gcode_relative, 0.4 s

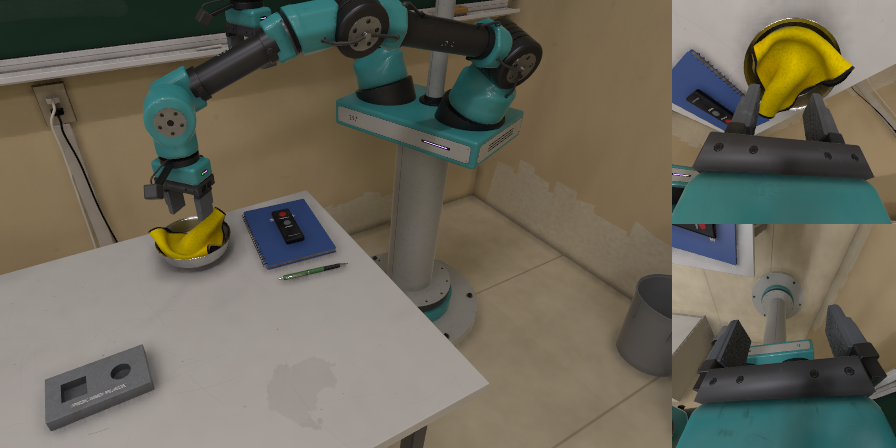R 509 -163 317, 0 0 -100, 0 -100 0, 94. L 801 -34 118, 1 0 -100, 35 -94 0, 54. Camera 1163 666 596, -61 -54 -58, -66 75 -1

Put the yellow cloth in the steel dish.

T2 G91 G1 X-39.8 Y12.1 Z39.6
